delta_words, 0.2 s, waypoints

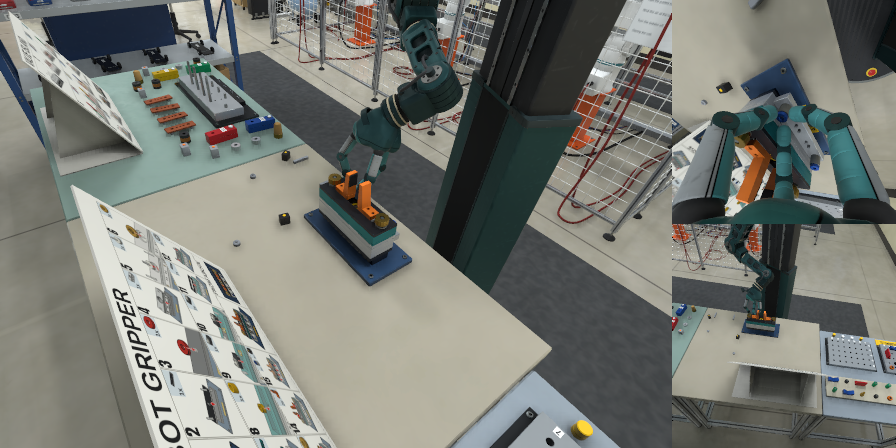R 61 465 624, -28 94 -17, 89 19 -41, 18, tips 0 -18 152, 14 8 152, -16 9 152. Base. Camera 551, 2 68 73, 100 -4 0

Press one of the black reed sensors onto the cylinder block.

R up 22 open 3t500499500i502501500m499500501 B500500500
